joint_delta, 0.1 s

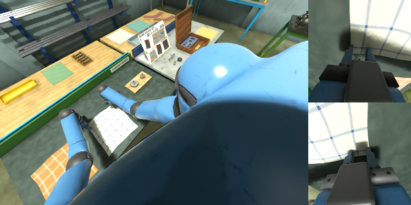R joints -9 34 56 0 -90 -81, 623 -127 16, 0 0 -100, 100 0 0, 40. L joints -10 34 56 0 -89 -80, 621 122 14, 0 0 -100, -100 0 0, 40. Torso joints 755. Base. Camera 75 -49 805, 34 -37 -87, -74 -67 0

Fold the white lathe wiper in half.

R500502491500507500500 L499501493500506501501 B500500500
